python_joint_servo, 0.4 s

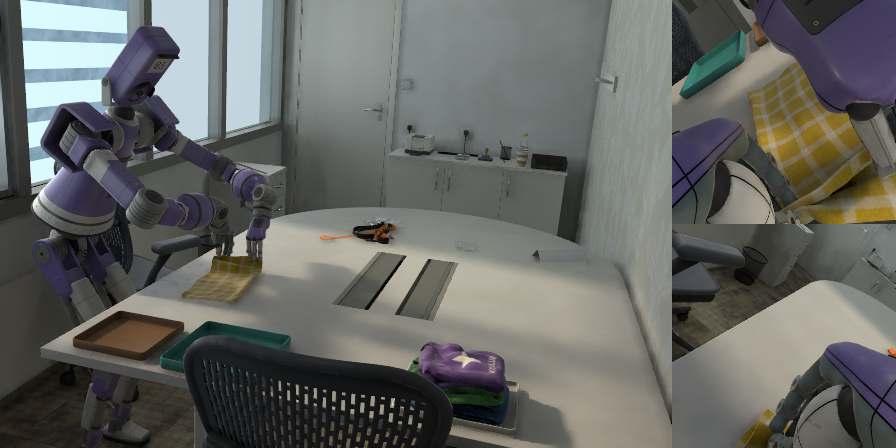R joints 82 16 -90 93 75 -47 -28, 370 131 53, -1 3 -100, -15 99 3, 0, tips 16 42 121, 21 56 124, 4 58 124, -13 55 122. L joints 69 46 -61 88 88 -59 -54, 483 155 54, -1 3 -100, -17 98 3, 0, tips 16 -41 122, 21 -57 125, 4 -56 124, -12 -53 122. Torso joints 437. Base. Camera 1363 -1917 782, -26 93 -26, 96 29 6
right.servo_j([1.438, 0.278, -1.565, 1.617, 1.311, -0.824, -0.487])
right.gripper.move(0.000)
right.move_thumb(0.016, 0.042, 0.121)
right.move_index(0.021, 0.056, 0.124)
right.move_middle(0.004, 0.058, 0.124)
right.move_ring(-0.013, 0.055, 0.122)
left.servo_j([1.213, 0.805, -1.061, 1.540, 1.536, -1.032, -0.934])
left.gripper.move(0.000)
left.move_thumb(0.016, -0.041, 0.122)
left.move_index(0.021, -0.057, 0.125)
left.move_middle(0.004, -0.056, 0.124)
left.move_ring(-0.012, -0.053, 0.122)
torso.move(0.437)
base.move(0.000, 0.000, 0.000)

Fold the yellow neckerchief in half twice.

right.servo_j([1.436, 0.277, -1.565, 1.614, 1.312, -0.823, -0.490])
right.move_thumb(0.016, 0.046, 0.120)
right.move_index(0.021, 0.053, 0.123)
right.move_middle(0.004, 0.056, 0.123)
left.servo_j([1.228, 0.805, -1.066, 1.562, 1.517, -1.047, -0.897])
left.move_thumb(0.016, -0.049, 0.119)
left.move_index(0.020, -0.051, 0.123)
left.move_middle(0.004, -0.054, 0.123)
